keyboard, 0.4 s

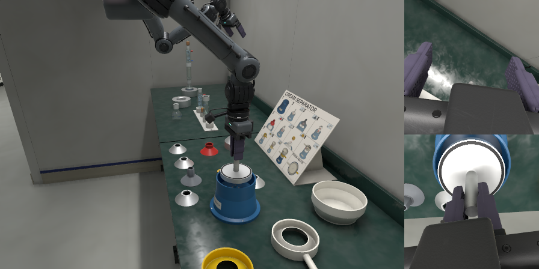R 104 431 801, 0 100 0, 31 0 -95, 18. L 197 141 1706, 54 75 37, 58 -2 -81, 94. Base. Camera 642, -1 41 91, 100 2 0

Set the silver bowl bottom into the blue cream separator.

R> d1 f20 x17
